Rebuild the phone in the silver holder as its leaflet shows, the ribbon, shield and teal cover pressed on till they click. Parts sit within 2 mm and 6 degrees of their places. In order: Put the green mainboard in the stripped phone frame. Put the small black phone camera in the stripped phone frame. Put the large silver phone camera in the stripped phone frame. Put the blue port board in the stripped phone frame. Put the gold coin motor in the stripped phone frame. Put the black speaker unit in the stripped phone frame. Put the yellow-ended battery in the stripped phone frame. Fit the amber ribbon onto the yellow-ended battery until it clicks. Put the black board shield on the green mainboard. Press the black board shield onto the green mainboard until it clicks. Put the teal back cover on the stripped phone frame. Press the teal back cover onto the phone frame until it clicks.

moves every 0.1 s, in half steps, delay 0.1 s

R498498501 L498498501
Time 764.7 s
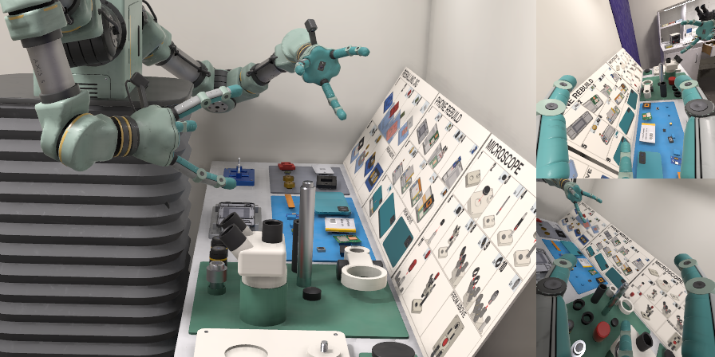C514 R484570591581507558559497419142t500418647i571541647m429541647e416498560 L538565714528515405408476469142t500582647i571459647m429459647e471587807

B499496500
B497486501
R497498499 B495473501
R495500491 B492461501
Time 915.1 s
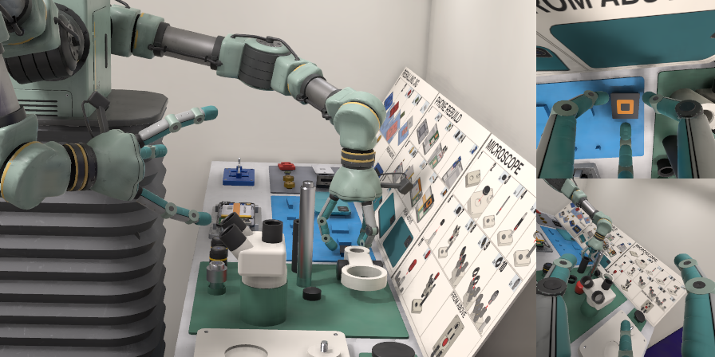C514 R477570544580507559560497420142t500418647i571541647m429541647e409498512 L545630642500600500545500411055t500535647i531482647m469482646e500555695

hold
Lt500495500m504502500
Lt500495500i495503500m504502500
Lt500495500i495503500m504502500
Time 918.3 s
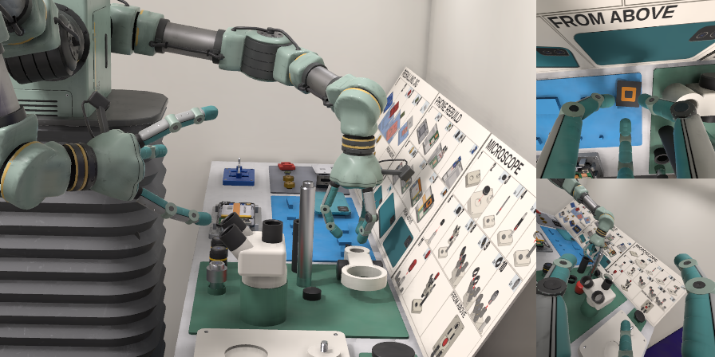C514 R477570544580507559560497420142t500418647i571541647m429541647e409498512 L544623642500600500545500411052t500535647i529483647m471483647e501550696

hold
hold
hold
L508498498504502507500
L516498491508506514500
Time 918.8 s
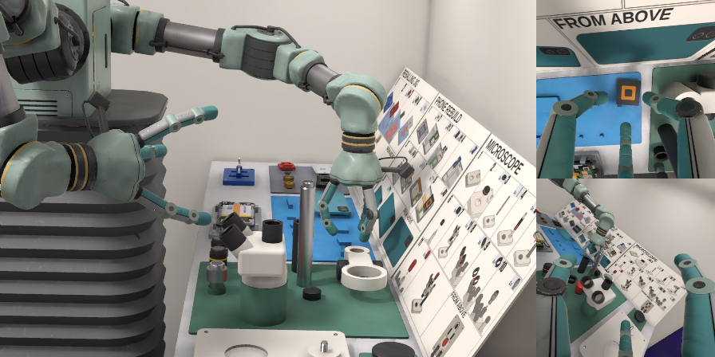C514 R477570544580507559560497420142t500418647i571541647m429541647e409498512 L545623642500600500545500411055t500536647i531482647m469482647e501550695

L518502488511508519500
L515504490511508519500
L508504493509506516500
L501500497
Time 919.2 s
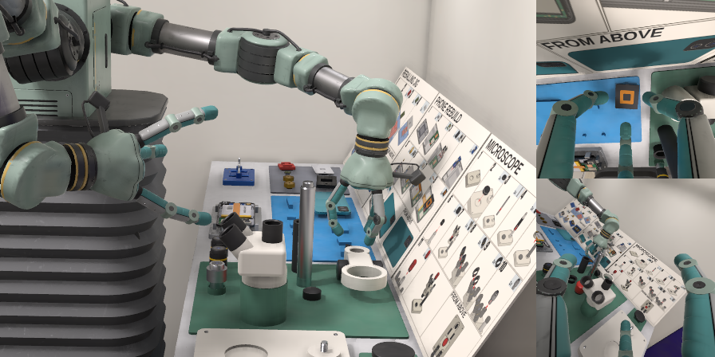C514 R477570544580507559560497420142t500418647i571541647m429541647e409498512 L548624640490599506541510409055t500536647i531482647m469482647e497552676

L496496500502502504500e469518419
hold
hold
hold
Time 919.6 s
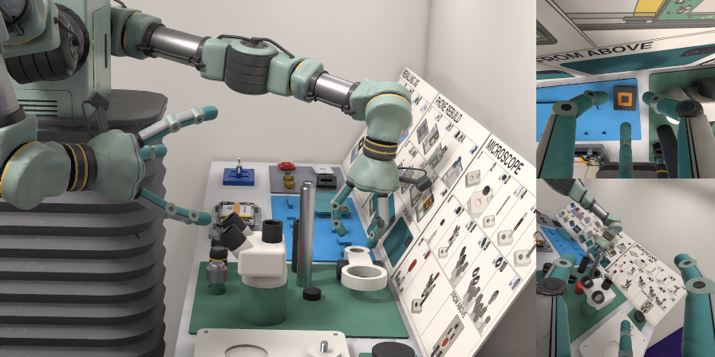C514 R477570544580507559560497420142t500418647i571541647m429541647e409498512 L548624640487599507540512409055t500536647i531482647m469482647e494553667

hold
hold
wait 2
L494496506
L492496507e512500521 B501499500
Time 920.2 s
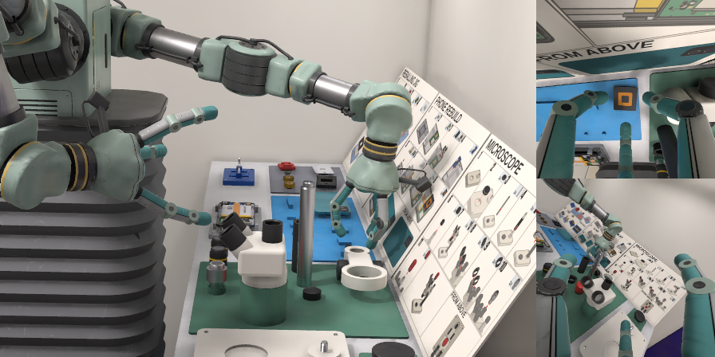C514 R477570544580507559560497420142t500418647i571541647m429541647e410498512 L548624640487599507540512409055t500536647i531482647m469482647e493553666

L490496510 B502497500
L487496514 B503495500
L485496518 B504494500
L482496521 B505493500
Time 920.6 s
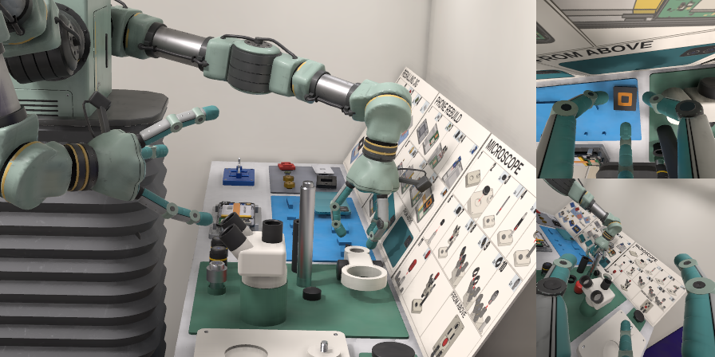C514 R478570543580507559560497420142t500418647i571541647m429541647e411498510 L548624639487599508540512409055t500536647i531482647m469482647e498553674

L481496524 B505492500
L480496527 B506491500
L479496528 B506490500
L479498528 B506490500
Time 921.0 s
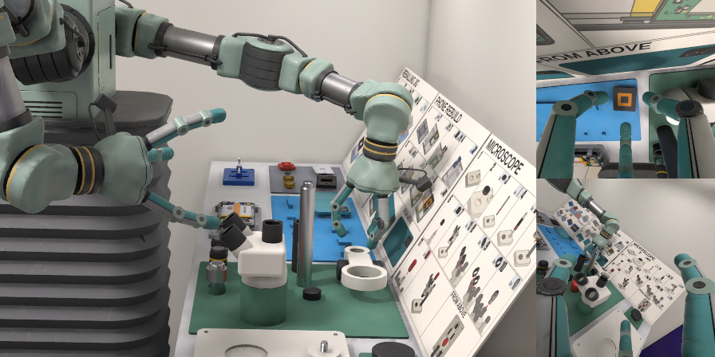C514 R480570539580507559560497420142t500418647i571541647m429541647e413498506 L548624639487599507540512409055t500536647i531482647m469482647e503553681

L480498527 B506491500
L481496524 B505492500
L483496523 B504493500
L486496519 B504495500
